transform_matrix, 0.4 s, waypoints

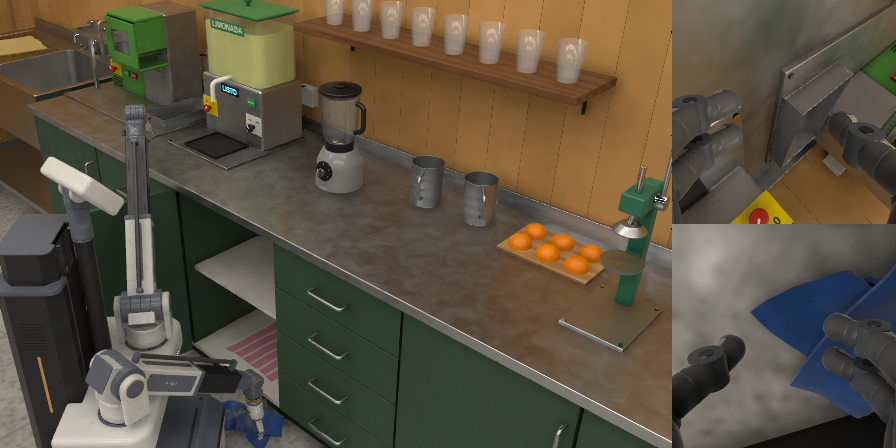R 397 190 83, 3 3 -100, -41 91 1, 48, tips 0 -33 146, 12 32 147, -12 32 146. L -43 848 1007, -11 82 -56, -56 42 72, 52, tips 0 36 145, 12 -34 147, -12 -34 146. Camera 628 -1809 2073, 2 87 -49, 100 -2 1
right matrix: -0.914 -0.405 0.028 0.397 -0.405 0.914 0.029 0.190 -0.038 0.015 -0.999 0.083; gripper: 0.048; thumb: 0.000 -0.033 0.146; index: 0.012 0.032 0.147; middle: -0.012 0.032 0.146
left matrix: -0.823 -0.558 -0.110 -0.043 -0.394 0.419 0.818 0.848 -0.410 0.716 -0.564 1.007; gripper: 0.052; thumb: 0.000 0.036 0.145; index: 0.012 -0.034 0.147; middle: -0.012 -0.034 0.146

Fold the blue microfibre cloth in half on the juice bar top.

right matrix: -0.750 -0.661 0.000 0.392 -0.661 0.750 0.001 0.206 -0.001 0.001 -1.000 0.024; gripper: 0.045; thumb: 0.000 -0.032 0.146; index: 0.012 0.031 0.147; middle: -0.012 0.031 0.146
left matrix: -0.823 -0.558 -0.110 -0.043 -0.394 0.419 0.818 0.848 -0.410 0.716 -0.565 1.007; gripper: 0.053; index: 0.012 -0.034 0.146
